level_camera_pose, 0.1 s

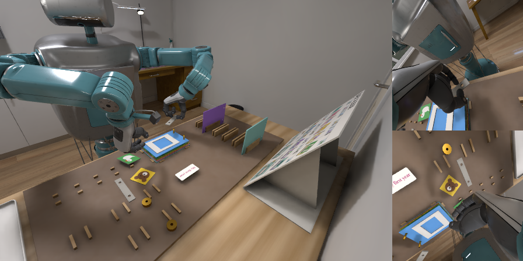R -158 322 468, 26 54 80, -52 78 -35, 12, tips 15 33 125, 21 60 125, 4 61 126. L -81 352 675, -2 100 2, 95 2 -33, 6, tips 18 -31 107, 18 -61 108, 6 -45 63. Base. Camera 1230, 2 52 86, 100 -4 0
R461580367526554580448578465012t500500500i500500500m500500500 L480588419498600502595502467006t500500500i500500500m500500500 B500500500

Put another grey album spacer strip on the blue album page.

Rm500500499 L480587417499600502598502483000t500494497i501507497m500500501
